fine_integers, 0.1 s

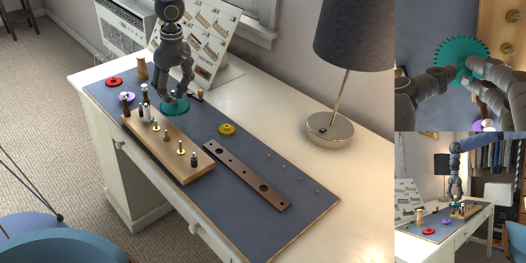R 712 -173 120, 0 1 -100, -99 -16 0, 9, tips 0 -15 176, 15 16 177, -15 16 178. Base. Camera 402 -949 701, 33 67 -66, 89 -45 -1
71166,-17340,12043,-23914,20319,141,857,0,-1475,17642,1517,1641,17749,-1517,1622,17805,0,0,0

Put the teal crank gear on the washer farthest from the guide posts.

69477,-22073,13299,-24078,20279,266,0,0,-655,17318,1517,1076,17528,-1517,871,17530,-2,0,0
